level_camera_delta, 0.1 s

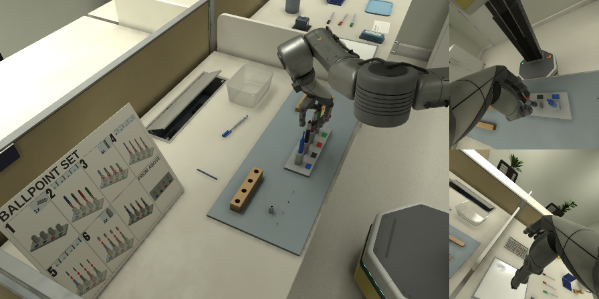R 478 448 1379, 0 100 0, -89 0 46, 104, tips 9 -10 133, 25 112 135, 7 113 135, -11 113 131. L 256 727 881, -17 99 -2, -98 -17 -4, 21, tips 15 -31 135, 25 -68 135, 7 -69 135, -11 -44 65. Base. Camera 865, 0 69 73, 100 -1 0

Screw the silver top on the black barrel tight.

R500500500500500500500 L501500499501439499499t501499500i500499500m500499500r500500505 B500500500
